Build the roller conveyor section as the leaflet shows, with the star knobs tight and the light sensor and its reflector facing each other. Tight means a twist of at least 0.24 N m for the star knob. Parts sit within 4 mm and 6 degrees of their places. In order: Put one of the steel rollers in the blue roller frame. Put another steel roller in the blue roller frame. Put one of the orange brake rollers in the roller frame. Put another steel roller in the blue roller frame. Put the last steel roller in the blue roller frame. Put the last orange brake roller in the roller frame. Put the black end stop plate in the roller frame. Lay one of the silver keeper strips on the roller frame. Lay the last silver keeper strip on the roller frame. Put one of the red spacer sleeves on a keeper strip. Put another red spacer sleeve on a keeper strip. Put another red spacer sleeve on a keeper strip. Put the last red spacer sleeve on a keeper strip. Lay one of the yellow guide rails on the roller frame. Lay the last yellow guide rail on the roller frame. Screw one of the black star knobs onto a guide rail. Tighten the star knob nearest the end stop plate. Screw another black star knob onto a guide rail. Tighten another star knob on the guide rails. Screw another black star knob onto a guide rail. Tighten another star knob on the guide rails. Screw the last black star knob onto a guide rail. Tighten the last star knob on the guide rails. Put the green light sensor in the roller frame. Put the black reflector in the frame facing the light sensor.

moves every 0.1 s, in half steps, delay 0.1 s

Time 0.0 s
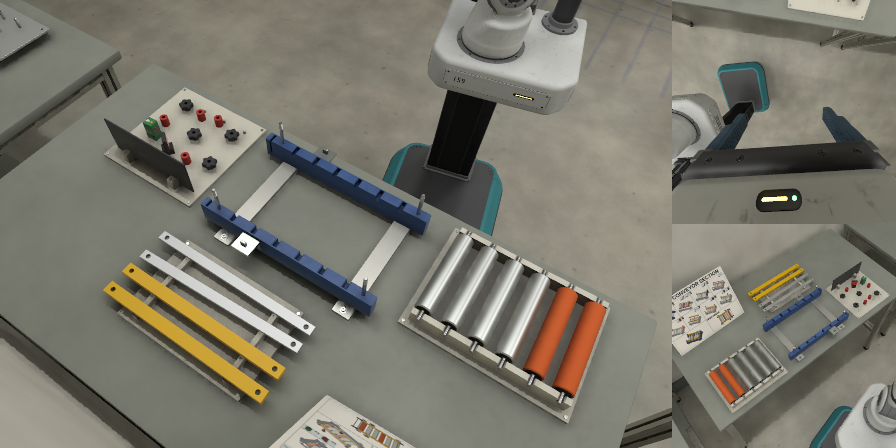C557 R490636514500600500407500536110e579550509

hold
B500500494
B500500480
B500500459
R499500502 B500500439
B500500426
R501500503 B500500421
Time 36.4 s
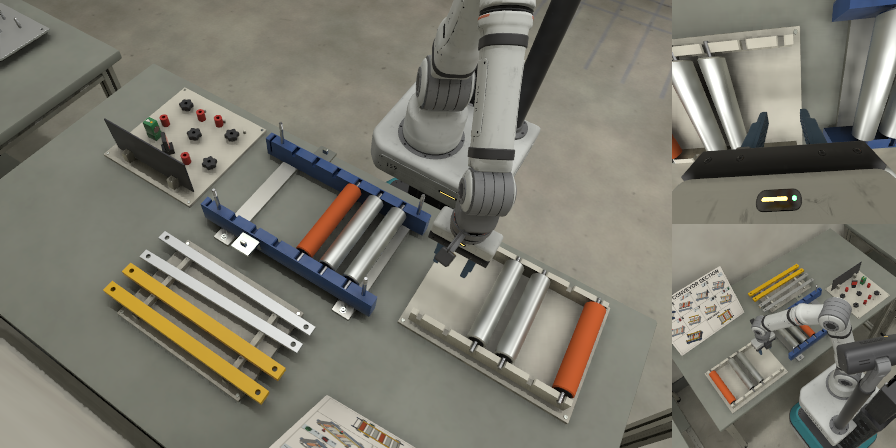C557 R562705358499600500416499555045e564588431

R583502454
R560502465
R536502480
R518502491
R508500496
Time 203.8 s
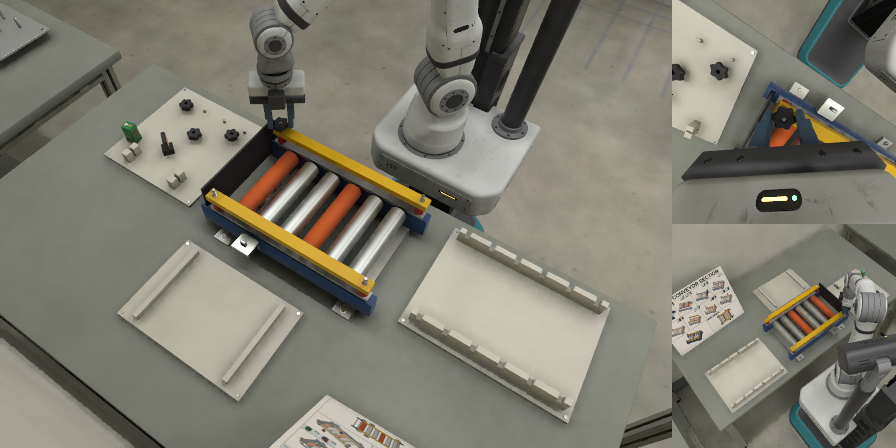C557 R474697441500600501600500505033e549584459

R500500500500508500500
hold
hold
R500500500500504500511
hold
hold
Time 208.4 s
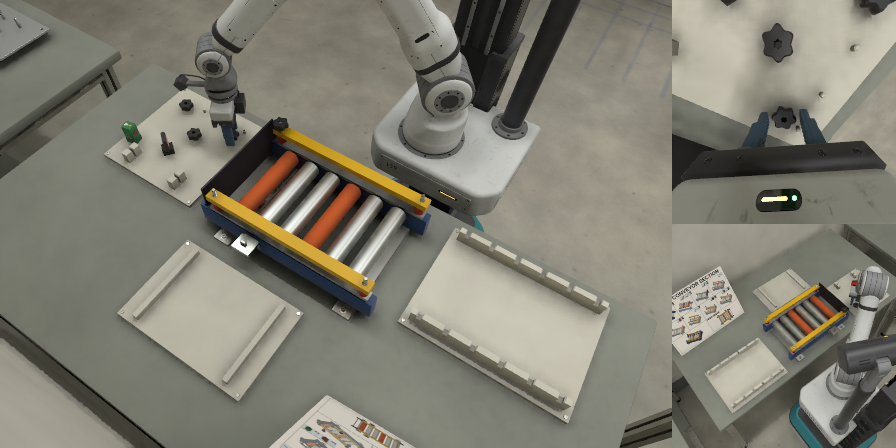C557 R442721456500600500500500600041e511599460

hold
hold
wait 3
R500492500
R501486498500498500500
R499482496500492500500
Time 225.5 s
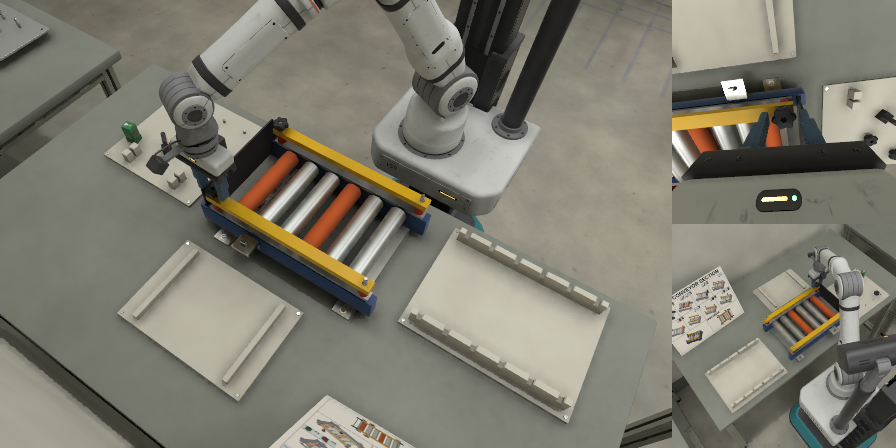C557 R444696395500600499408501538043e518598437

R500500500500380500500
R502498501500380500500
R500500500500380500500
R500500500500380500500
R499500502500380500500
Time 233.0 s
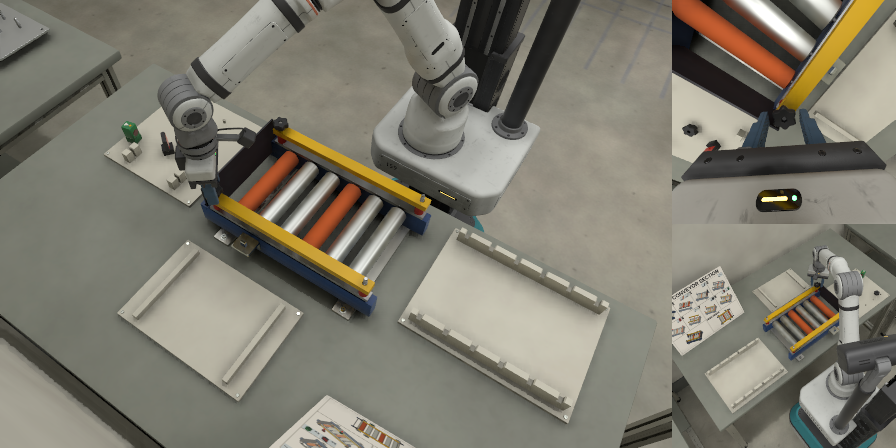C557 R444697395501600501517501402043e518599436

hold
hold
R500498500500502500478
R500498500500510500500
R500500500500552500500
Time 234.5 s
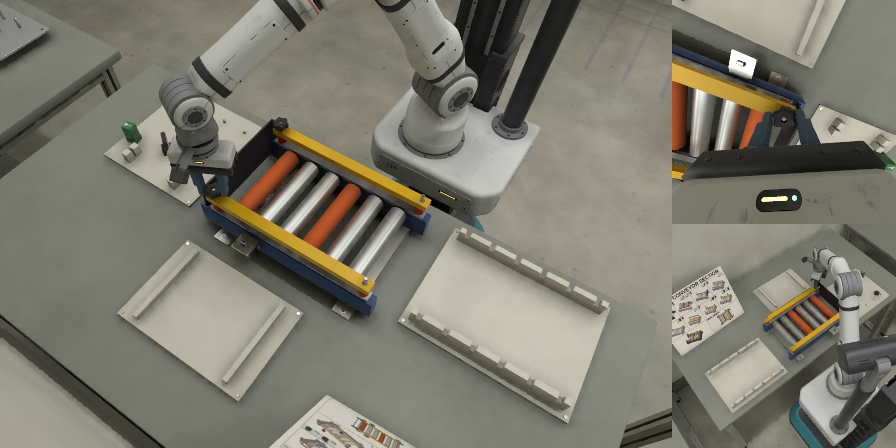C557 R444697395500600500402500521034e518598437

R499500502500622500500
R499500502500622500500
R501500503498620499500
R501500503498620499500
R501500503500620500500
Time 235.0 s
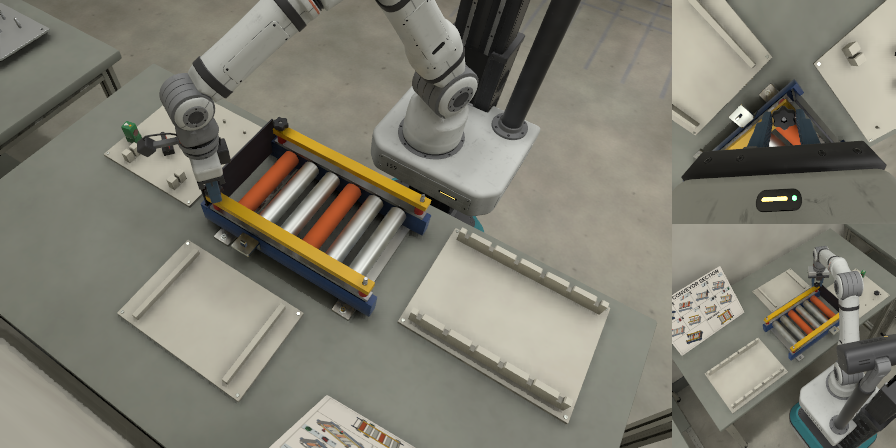C557 R444697395499600500476500597034e518598437

R502500501498620499500
R502500501498620499500
R500500500498620499500
R500500500498620499500
R500500500498620499500
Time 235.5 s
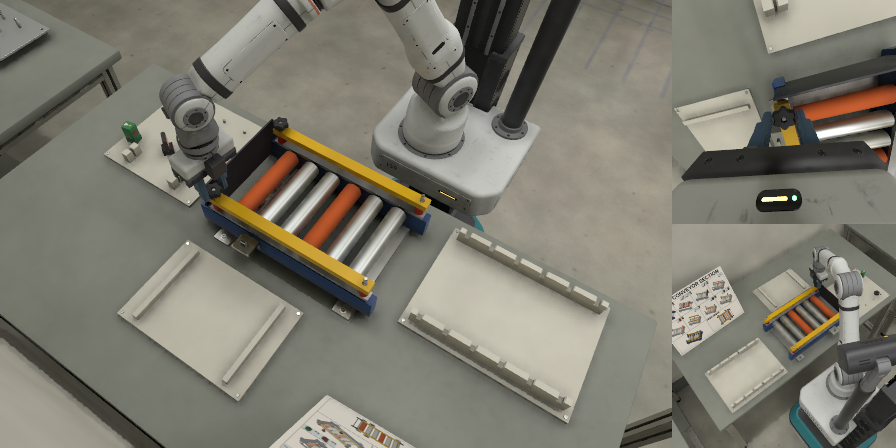C557 R444697395500600500582500557034e518598437

R500500500500620500500
R500500500500622500500
R500500500500622500500
R500500500500620500500
R500500500500612500500
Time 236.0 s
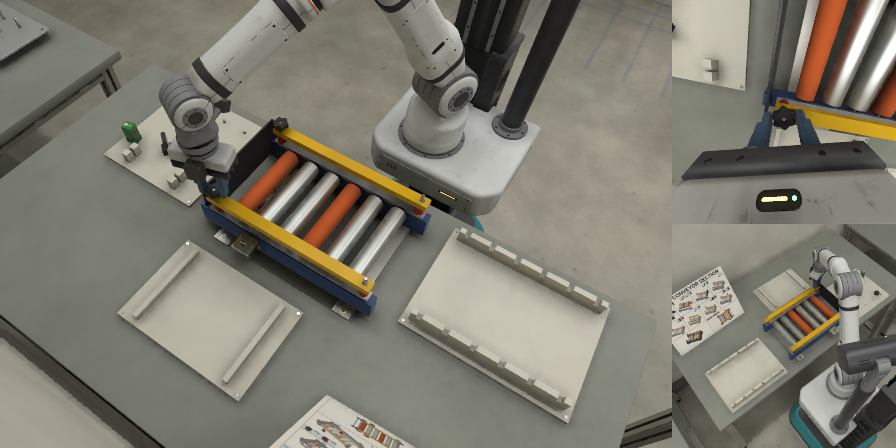C557 R444697395500600501592500461034e518598437

R500500500500572500500
hold
hold
hold
R500500500500500500510
R500500500500490500509
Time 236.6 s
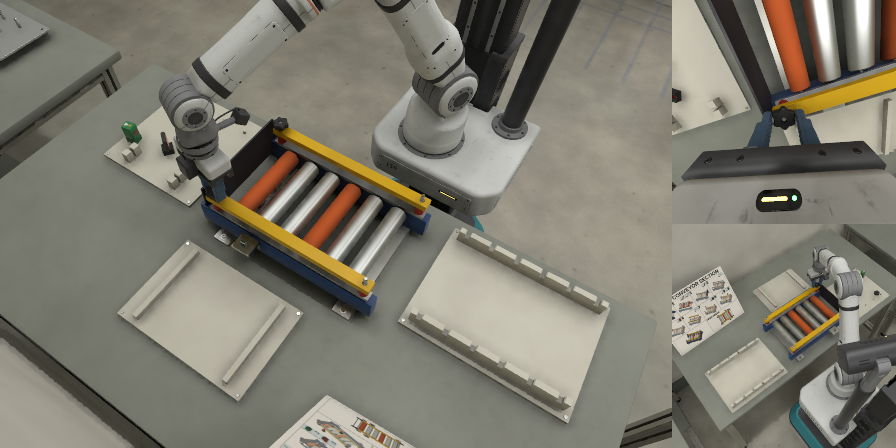C557 R444697395500600501568500427034e518598437

R500500500500452500500
R500500500500412500500
R500500500500390500500
R499500502500386500500
R499500502500386500500
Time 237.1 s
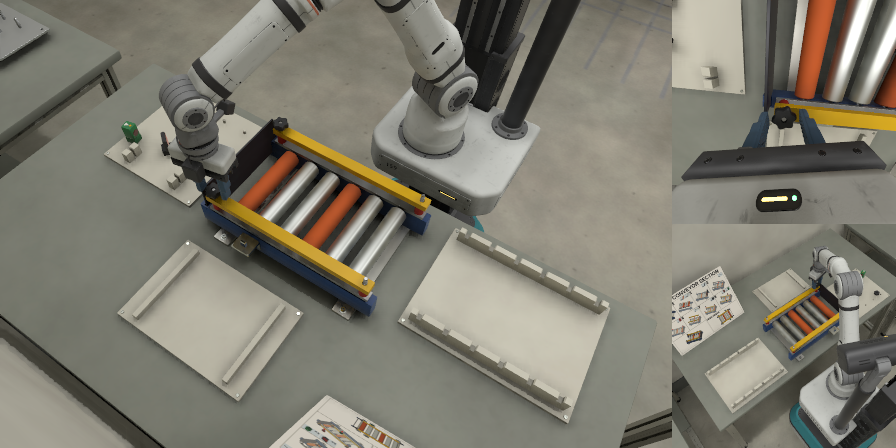C557 R444697395500600501599500483043e518598437

R500500500500386500500
R500500500500386500500
R500498500500388500500
R500498500500388500500
R500500500500386500500
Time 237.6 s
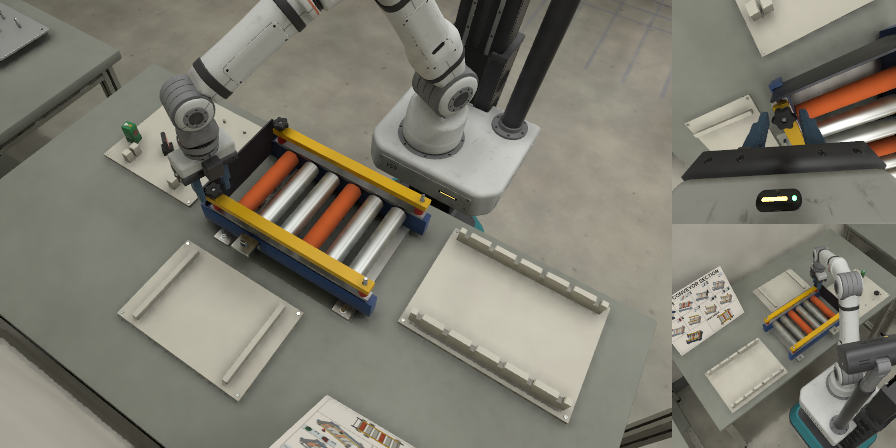C557 R444697395499600500572500569043e518598437

R500500500500386500500
R502500501500386500500
R502500501500386500500
R500500500500388500500
R500500500500388500500
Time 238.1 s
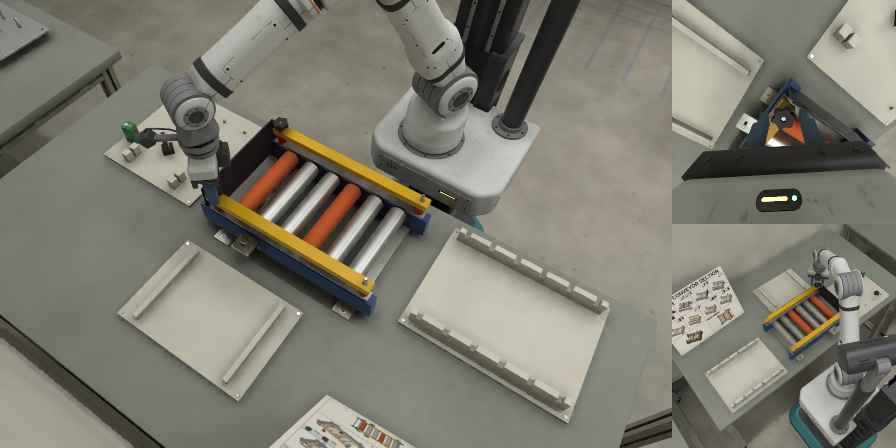C557 R444697395500600499476501597043e518598437

R500500500500386500500
R500498500500386500500
R500498500502386501500
R500500500502386501500
R500500500500394500500
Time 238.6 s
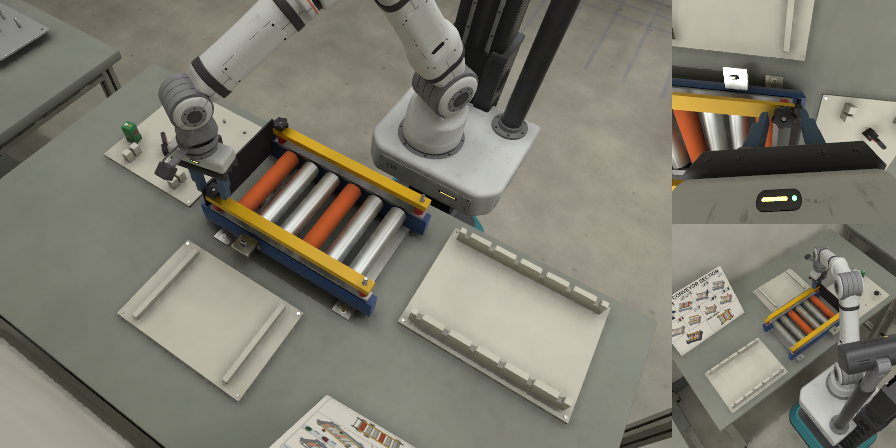C557 R444697395500600500402500518043e518598437

R500500500498434499500
R500500500500476500500
hold
hold
R499498502499500502479
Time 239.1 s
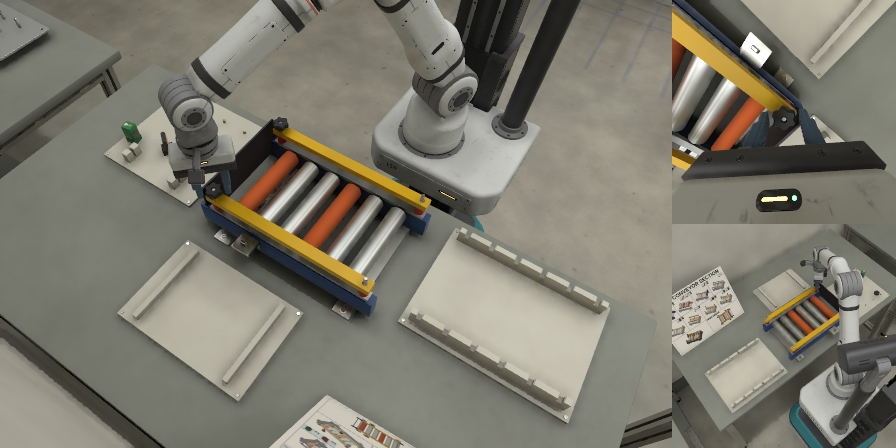C557 R444697395501600500403501478043e518599437

R499498502499508502500
R502500501500546500500
R500500500500586500500
R500500500498604499500
R500500500498608499500
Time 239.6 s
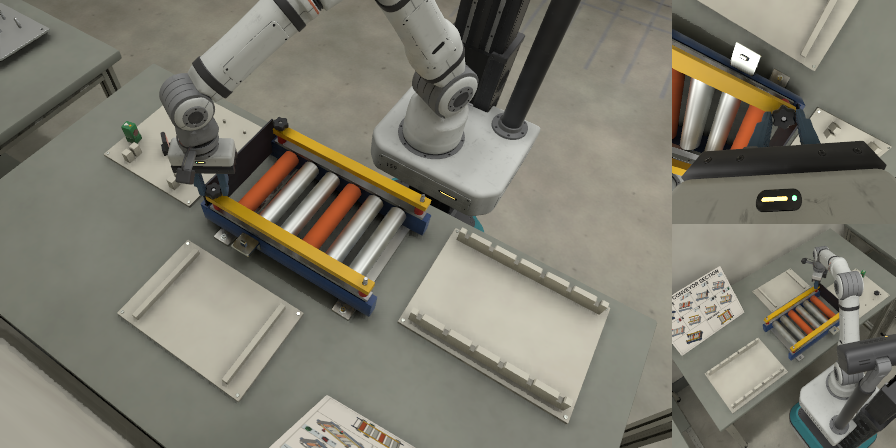C557 R444697395500600500400500510034e518598437

R500500500500608500500
R500500500501608498500
R500500500500608500500
R498500499500608500500
R498500499498610499500
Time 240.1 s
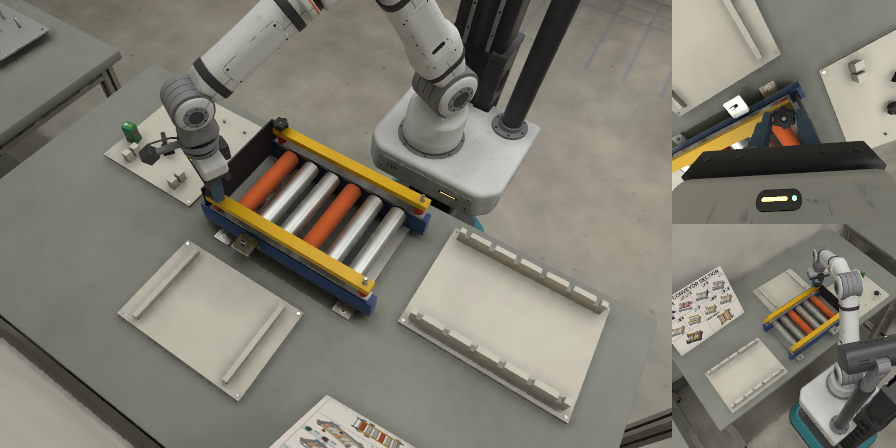C557 R444697395500600500454500589034e518598437

R497500501498606499500
R497500501500584500500
R497500501500560500500
R497500501500550500500
R497500501500548500500
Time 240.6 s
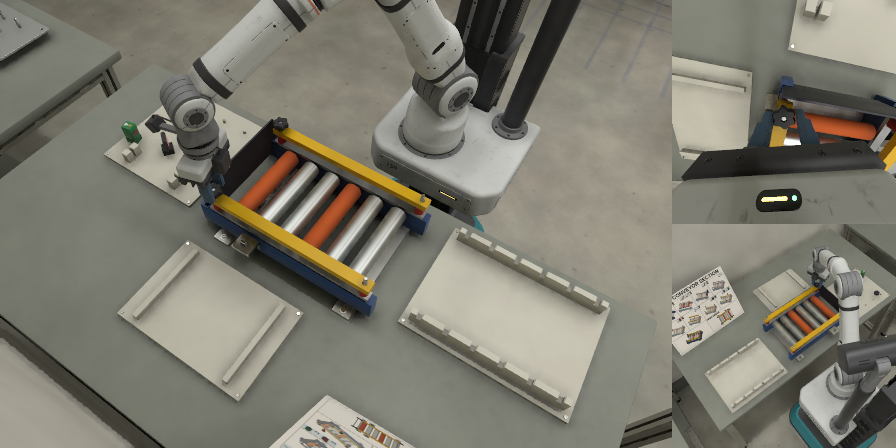C557 R444697395500600500538500593034e518598437

R499500502499548502500
R499500502499548502500
R499500502500548500500
R499500502500548500500
R499500502500548500500
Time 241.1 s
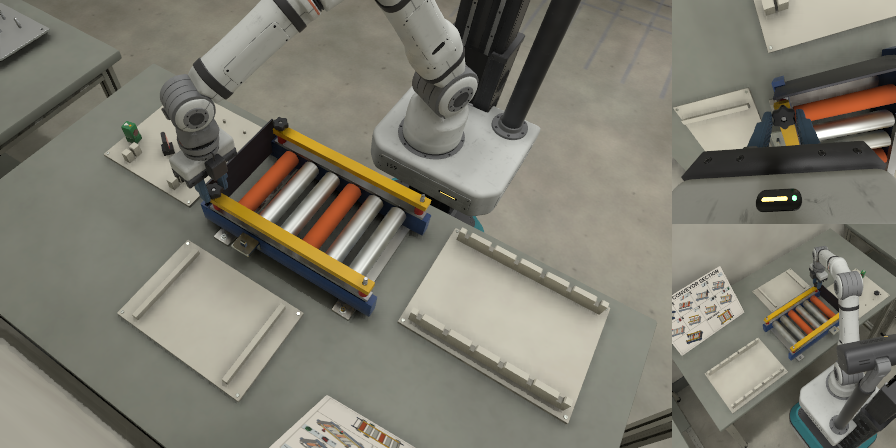C557 R444697395500600500574500568034e518598437

R499500502500546500500
R499500502500536500500
R499500502500524500500
R500500500500518500500
R500500500500516500500
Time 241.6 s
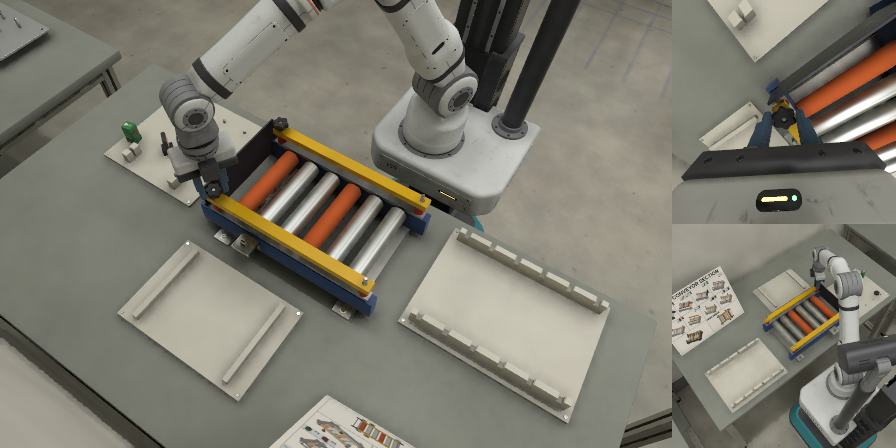C557 R444697395500600501591500541033e518598437

R500500500500516500500
R500500500500518500500
R500500500500500500500
hold
hold
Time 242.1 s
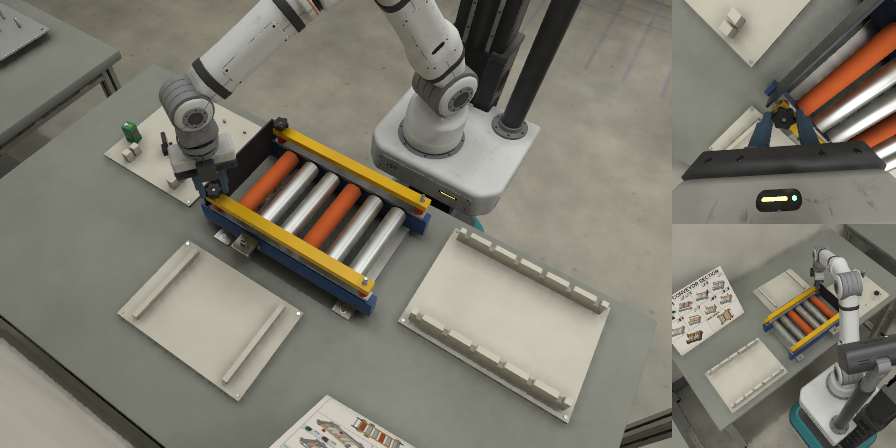C557 R444697395500600501594500533033e518598437

hold
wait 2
R500500500500504500500
R500500500500510500500
hold
hold
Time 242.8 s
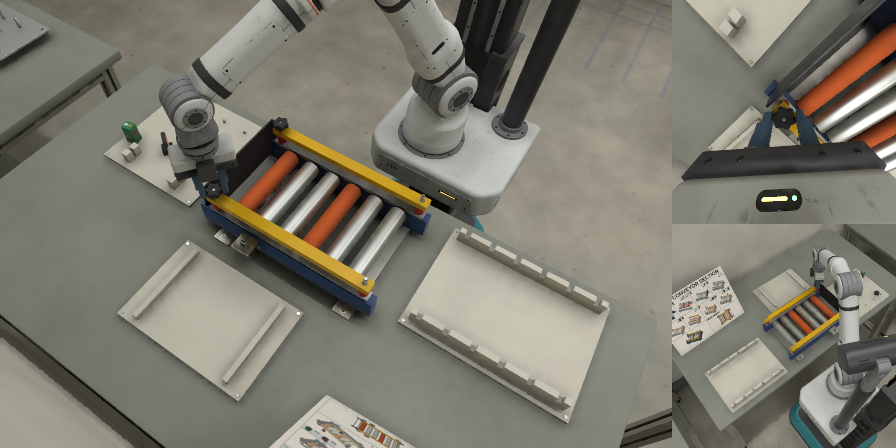C557 R444697395500600501595500532033e518598436

hold
R500500500500502500511
hold
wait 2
R500500500500502500500
hold
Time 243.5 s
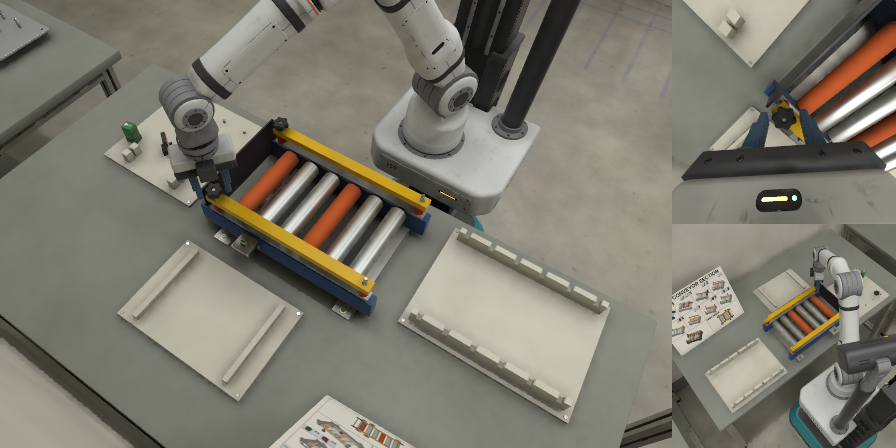C557 R444697395500600501595500531044e518598436

R500492500
R500478500
R498468506500496500500
R495466515500490500500
R486474537500476500500
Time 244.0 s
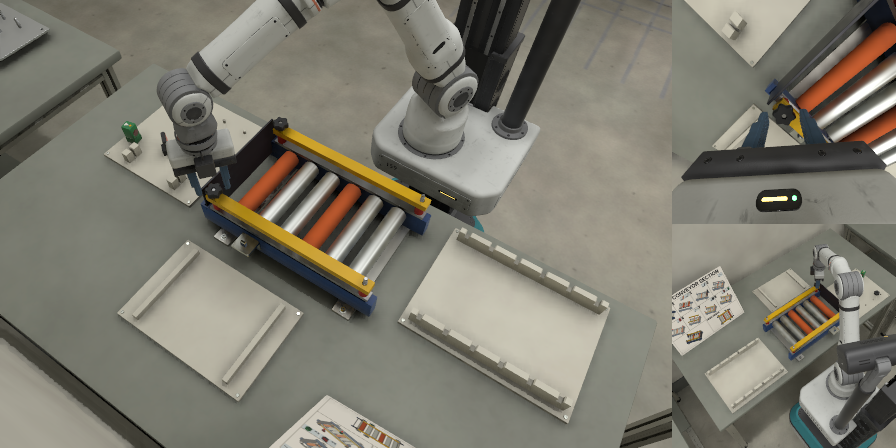C557 R444693396500600501595500531044e519598437

R476488566500456500500
R467512588500440500500
R461544599500432500500
R460564603500428500500
R459570604500428500500
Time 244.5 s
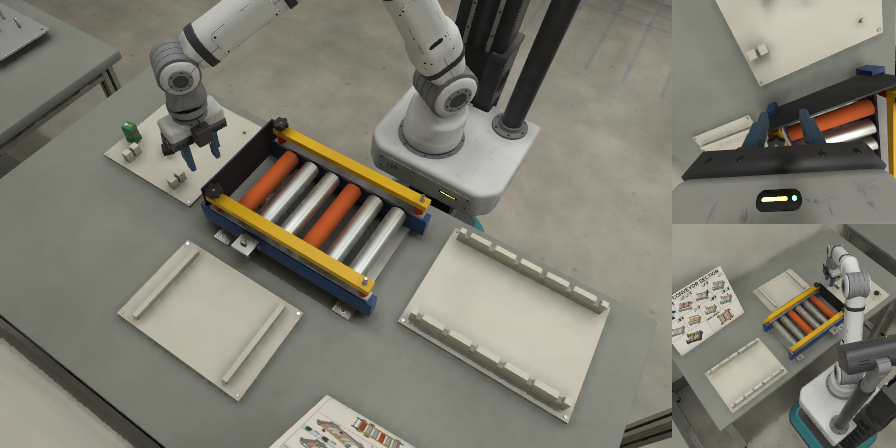C557 R436696416500600500569500572044e514598446

R459570604500428500500
R459570604502428501500
R461554601502430501500
R464526596500434500500
R469504582500444500500
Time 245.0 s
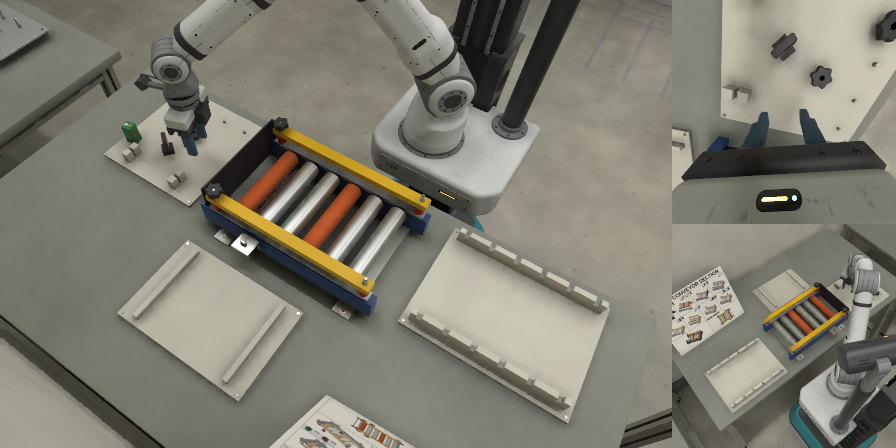C557 R426712441500600500517500599044e504604453

R477498564502456501500
R484500541502470501500
R491500522500484500500
R495498509500494500500
hold
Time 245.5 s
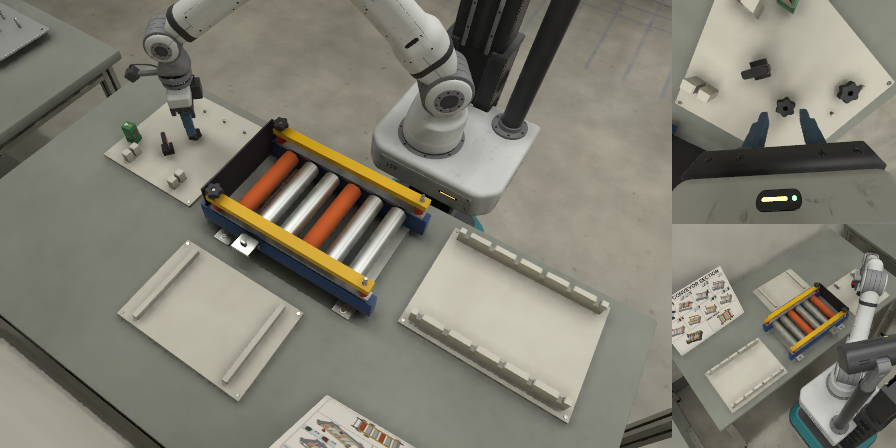C557 R420712456501600499481501598044e500606460

hold
hold
hold
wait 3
R502522501499500502500
R502542501
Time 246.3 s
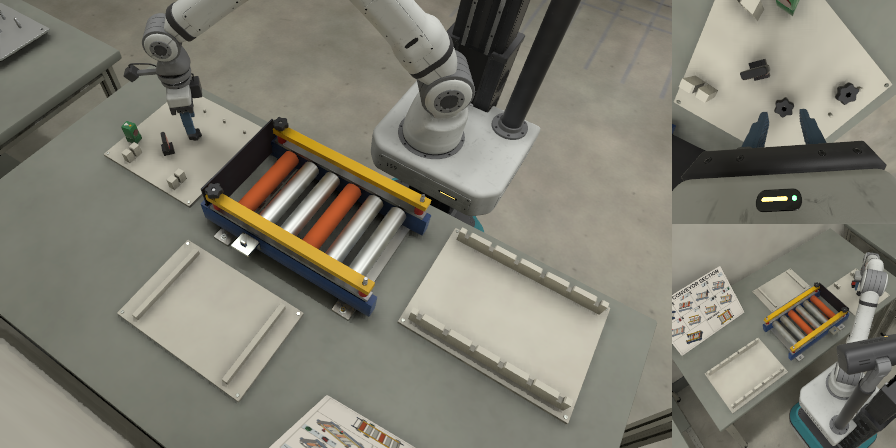C557 R420713456500600500481500598044e500606460

R502546501
R500536500
R500518500
R500506500
hold
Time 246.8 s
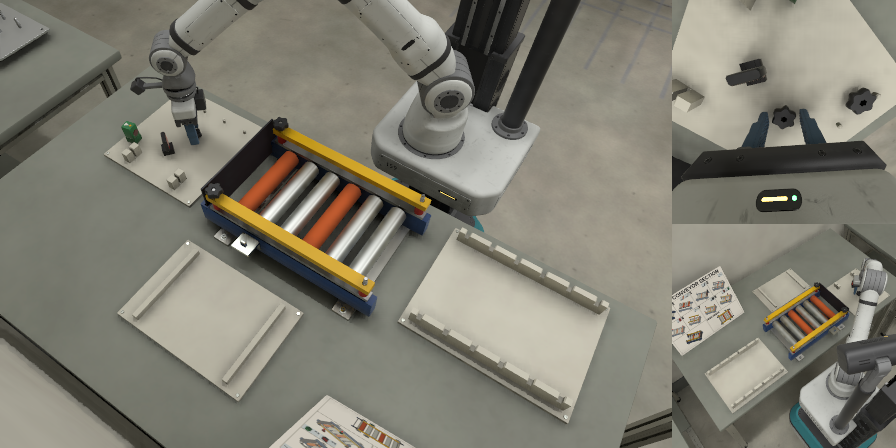C557 R420722456500600500481500598044e497609460

hold
R500500500502500501479
hold
hold
hold
hold
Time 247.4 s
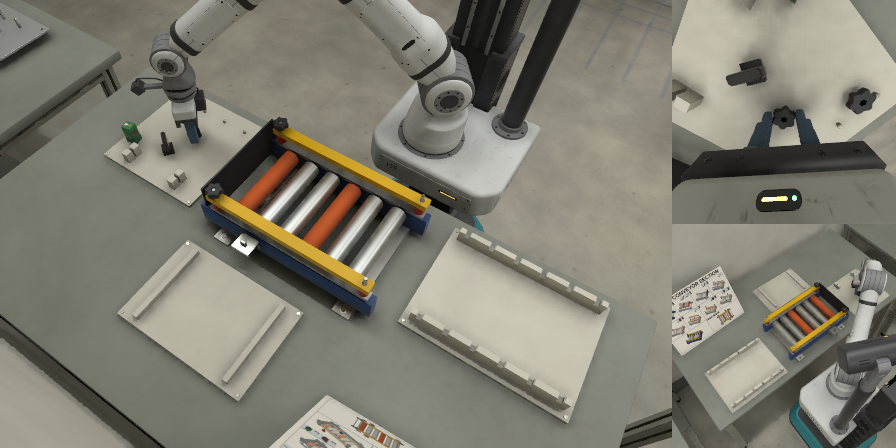C557 R420722456499600500481500598033e497609459

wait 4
R502494501498498499500
R509472497498492499500
R520446490500482500500
R548432476502460501500
R573430463500436500500
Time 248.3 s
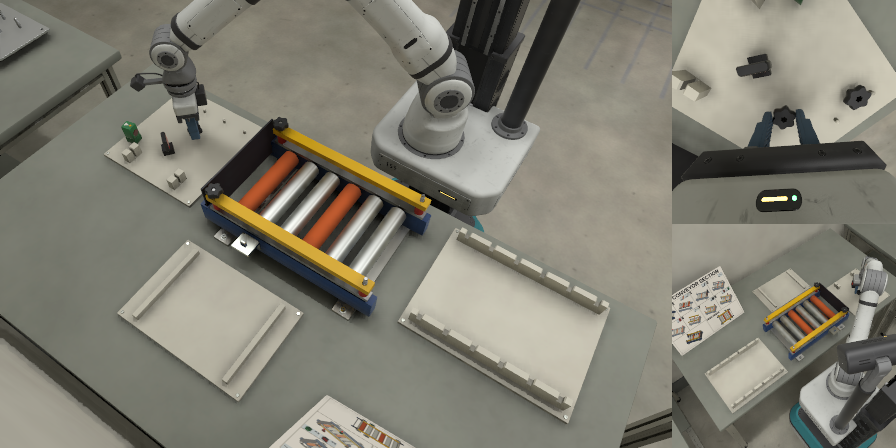C557 R423714455499600500471500596033e504603459

R588428455500422500500
R594428451501418498500
R597428450501416498500
R596430452501416498500
R598432452499416497500
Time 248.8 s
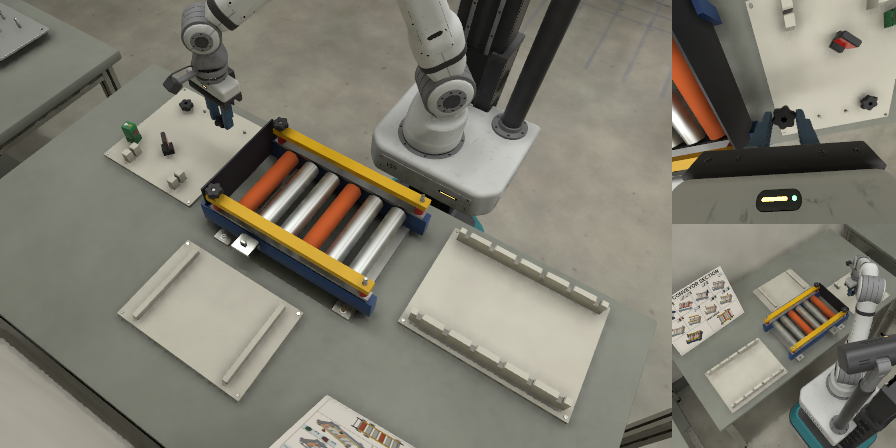C557 R447695443499600500415499552033e530589456

R596438452499416497500
R596462452501416498500
R596488452501416498500
R595504449499414497500
R595508449498414499500
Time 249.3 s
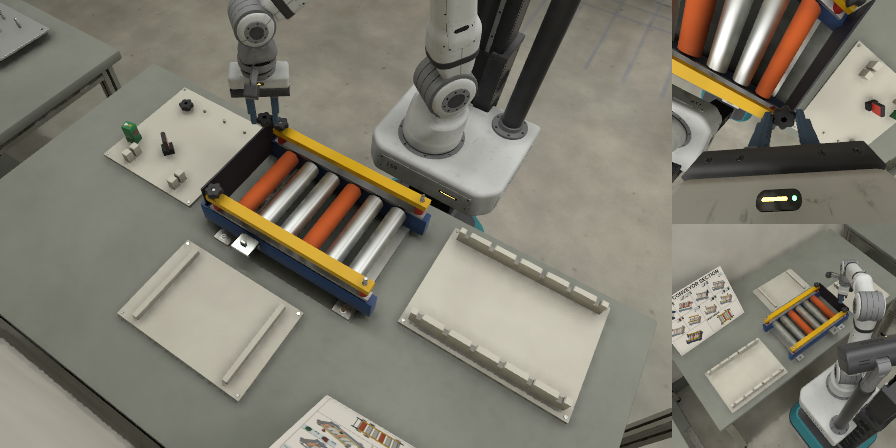C557 R470685431500600500401500486033e549584458

R596510452500416500500
R596510452501416498500
R596508452499416497500
R596508452499416497500
R596504452498416499500
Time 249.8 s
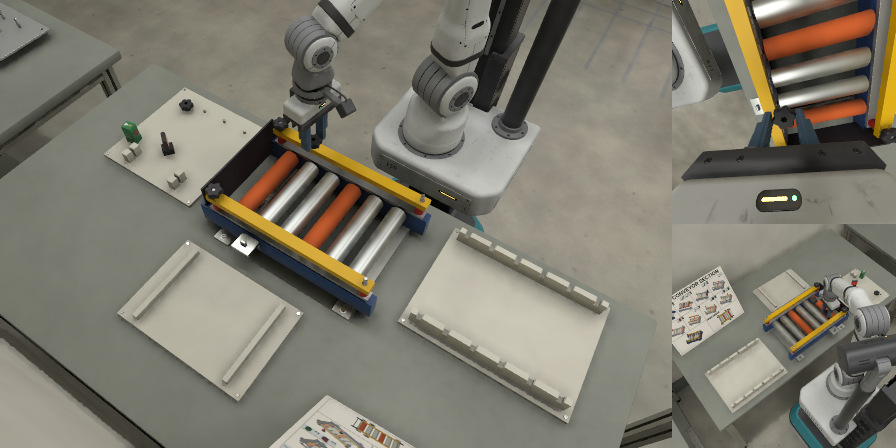C557 R495687419500600500440500420033e564583463

R595502449499416497500
R595500449499416497500
R597500450499416497500
R596498452499414497500
R594498451499416497500
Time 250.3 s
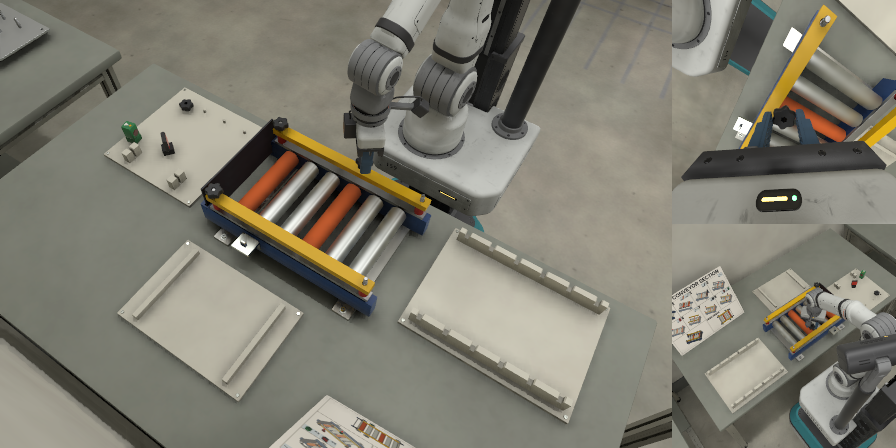C557 R521688406500600501513501401033e570583471

R590500452499420497500
R584500456499426497500
R569502464499440497500
R551504473501456498500
R529506482501474498500
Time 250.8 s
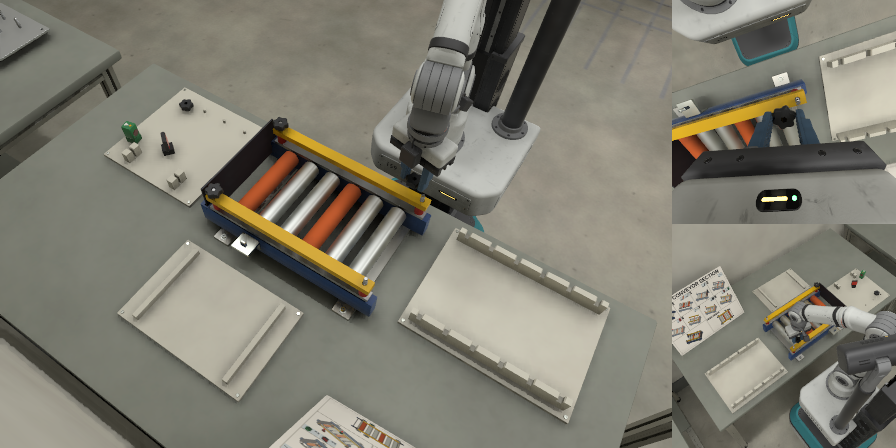C557 R545688395500600501576500435033e567583472

R513506492498488499500
R505506497
R503506499
hold
hold
